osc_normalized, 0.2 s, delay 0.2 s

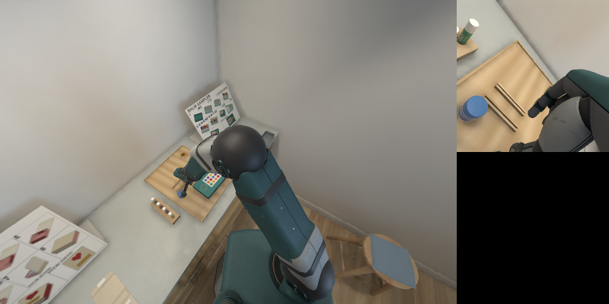R 359 464 103, 13 -5 -99, 39 92 0, 25, tips 15 19 124, 15 75 126, 6 43 74. Base. Head 9 51. Camera 15 185 815, 62 10 -78, 16 -99 0

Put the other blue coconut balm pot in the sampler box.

[-0.024, 0.014, -0.123, 0.000, 0.000, 0.000, 0.47, 0.000, 0.000, 0.000, 0.000, 0.000, 0.000, 0.000, 0.000, 0.000, 0.000, 0.000, 0.000, 0.000, 0.000]
